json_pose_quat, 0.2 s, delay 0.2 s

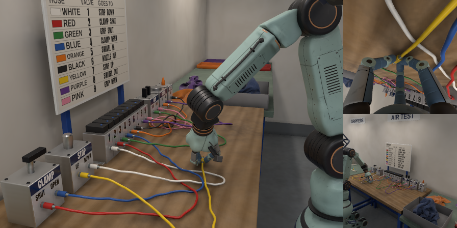R 351 -5 19, 13 -47 -87, 98 22 3, 5, tips 0 -18 144, 4 5 145, -5 4 145. Base. Camera 173 887 461, 28 -91 -30, -96 -29 -1
{"arm": {"position": [0.351, -0.005, 0.019], "rotation": [0.204, 0.608, 0.753, -0.146], "gripper": 0.005, "thumb": [0.000, -0.018, 0.144], "index": [0.004, 0.005, 0.145], "middle": [-0.005, 0.004, 0.145]}, "base": [0.000, 0.000, 0.000]}

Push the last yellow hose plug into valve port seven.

{"arm": {"position": [0.388, -0.037, 0.081], "rotation": [0.217, 0.531, 0.810, -0.124], "gripper": 0.012, "thumb": [0.000, 0.000, 0.135], "index": [-0.018, -0.010, 0.126], "middle": [0.019, -0.011, 0.125]}}
